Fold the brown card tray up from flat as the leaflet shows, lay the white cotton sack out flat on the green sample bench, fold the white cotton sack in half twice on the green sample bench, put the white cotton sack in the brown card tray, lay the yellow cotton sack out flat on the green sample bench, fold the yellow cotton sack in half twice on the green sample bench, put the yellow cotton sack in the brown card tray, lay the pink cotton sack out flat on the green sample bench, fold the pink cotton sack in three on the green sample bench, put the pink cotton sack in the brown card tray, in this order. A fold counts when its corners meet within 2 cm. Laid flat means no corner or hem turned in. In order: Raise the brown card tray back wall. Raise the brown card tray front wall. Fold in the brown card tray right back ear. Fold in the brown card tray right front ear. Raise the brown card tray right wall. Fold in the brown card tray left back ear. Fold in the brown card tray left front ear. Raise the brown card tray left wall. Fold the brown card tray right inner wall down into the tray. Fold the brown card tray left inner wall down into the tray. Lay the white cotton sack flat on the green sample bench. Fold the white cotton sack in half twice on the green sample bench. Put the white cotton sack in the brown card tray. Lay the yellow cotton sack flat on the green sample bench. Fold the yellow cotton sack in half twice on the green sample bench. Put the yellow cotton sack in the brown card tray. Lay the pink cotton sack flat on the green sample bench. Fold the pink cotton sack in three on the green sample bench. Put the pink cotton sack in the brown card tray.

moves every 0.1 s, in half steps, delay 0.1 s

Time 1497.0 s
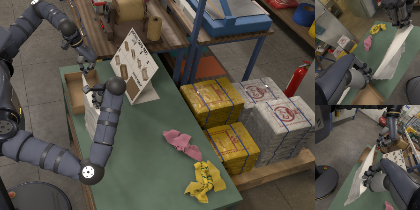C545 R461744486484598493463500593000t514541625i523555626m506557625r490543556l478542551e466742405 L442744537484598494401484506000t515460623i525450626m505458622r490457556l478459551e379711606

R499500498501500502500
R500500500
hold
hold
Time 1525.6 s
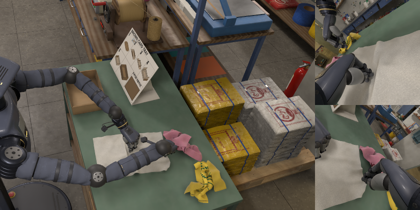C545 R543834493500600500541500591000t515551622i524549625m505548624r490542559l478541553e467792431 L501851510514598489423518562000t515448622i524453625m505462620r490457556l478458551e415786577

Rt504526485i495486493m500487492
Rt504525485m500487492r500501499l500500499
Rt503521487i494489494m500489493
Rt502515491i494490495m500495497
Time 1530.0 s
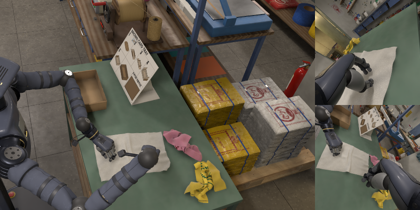C545 R516789448500600500513500599000t516563616i523546624m505539618r490542557l478541552e459782389 L472850494527596492416527547019t515470624i523436625m507436625r490460566l478461559e406799583

Rt503508495i497490495l500500501 Lt501502501
Rt504511492i496489494m500497498
Rt503510493i495492496m500497498 Lt501503501
R502500499t503511493
Rt504515490i495489494m499495496l501500500
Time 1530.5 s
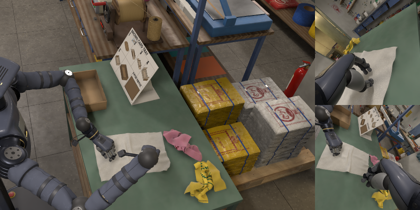C545 R516789448500600500513500599000t516563615i524544623m505539619r490542557l478541553e459782389 L472850494527596492416527547019t515469624i523436625m507436625r490460566l478461559e406799583

Rt504514491m499495497l501500499
Rt503512492i495489494m500496497 Lt501504501
Rt503510494i496489495m500497499 L500506500
Rt503509494i496490495m500498499 L495506498500498500500
L490506494498496501500
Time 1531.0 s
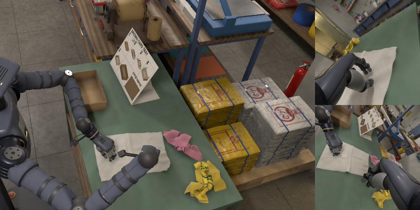C545 R516789448500600500513500599000t515564615i524545623m505538618r490542557l479541552e459782389 L472850494527596492416527547019t515470624i523436625m507436625r490460566l478461559e406799583

Rt502505497i496493497m500499500l500500501 L483506489498494501500t502505501
Rt502507496i496493497m500498499r500500501 L477506485500492500500
Rt502506496m500499499 L474506484500492500500
Rt502502498i496493496m500501500 L474506484500492500500t502506501e501514488
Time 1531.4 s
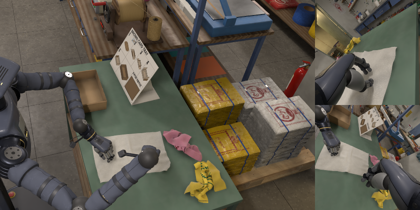C545 R516789448500600500513500599000t516564616i525546624m505539619r490542557l478541552e459782389 L469850492527596492414528544018t515469624i523436625m507436625r490460566l478461559e406802582

Ri495494497 L474502484501492502500
Rt503510494i495491495m500497498 L475498486501494502500
Rt504516489i494487493m499494496 L482480491500494500500t502505501
Rt505516489i495484491m499494496r500501499l500500499 L489458501501496502500
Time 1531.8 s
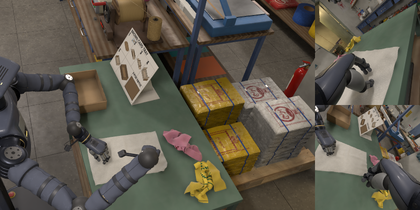C545 R516789448500600500513500599000t515564615i522546624m505538618r490542558l478541553e459782389 L464849489527596494412527539021t516472625i523436625m507436625r490460566l478461559e406804579

Rt505513491i496486493m499496497 L491446527499492507500t499498500
Rt503508495i496490495m500498499 L489444553500484513500t498496499
Rt503506496i496491495m500499499 L485446573500480518500e488448542
Ri496491495r500499500l501500500 L484446582501478520500
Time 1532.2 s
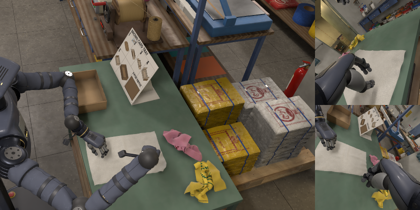C545 R516789448500600500513500599000t516565615i524545623m505538618r490543557l478541552e459782389 L462839494523597496408523532022t516473625i523436625m507436625r490460566l478461560e406799583

Rt503509494i495491495m500497498 L483446585502476521500
Rt503513491i495490495m499495497 L483446585500476522500
L483446585500476522500
Rt503511493m499496498r500501499 L482446588502474521500e466448540
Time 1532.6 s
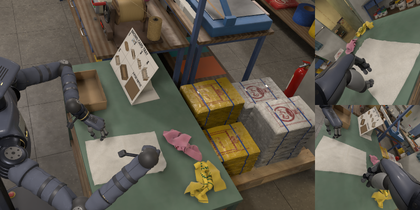C545 R516789448500600500513500599000t516565614i524544623m505538618r490542557l479541552e459782389 L458828512508600499402508516020t515471624i523436625m507436625r490460566l478461560e400788593

Rt503508495m500498499 L482448588502474521500e465450536
Rt503506496i497489494m500499499r500501500 L483448585500476522500e463456532
R500500500t503505497i497490495m500499500r500500501 L485456573501480520500
Rt504510493i497487493m500497498 L490466555500486513500
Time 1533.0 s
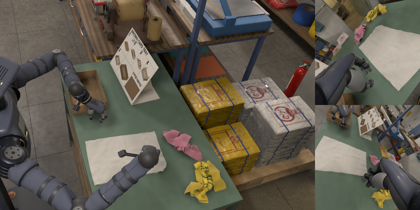C545 R516789448500600500513500599000t515566614i522546623m505538618r490543557l479541552e459782389 L453816531493600499400493497020t515471624i523436625m507436625r490460566l478461560e392778601

Rt504511492i496488494m499496497r500499500 L496482531502492508500
Rt503508494i496490495m500497498
Rt504511492i496487493m499496497r500500499 L500498500
Rt504511493m500497498
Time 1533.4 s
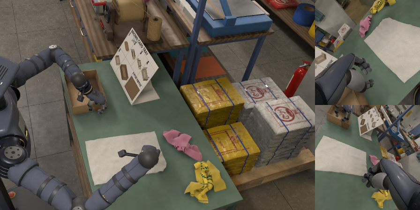C545 R516789448500600500513500599000t515566614i522545623m505538618r490542557l479541552e459782389 L451812539486599499401486490020t515471624i523436625m507436625r490460566l478461560e389775603

Rt505512491m499496497 L500500500
Rt504511493m500497498
Rt504510493i496488494
hold
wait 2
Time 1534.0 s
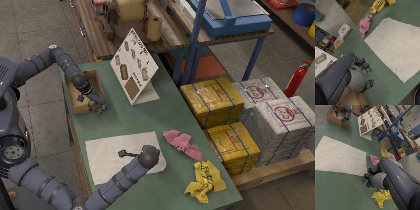C545 R516789448500600500513500599000t515566614i522545623m505537617r490543557l479541552e459782389 L452812539486599499401486490020t515471624i523436625m507436625r490460566l478461560e389775603

hold
R498500505502496499500
R498498514505492497500
R499496525510490493500
R498494535515486490500e500504500
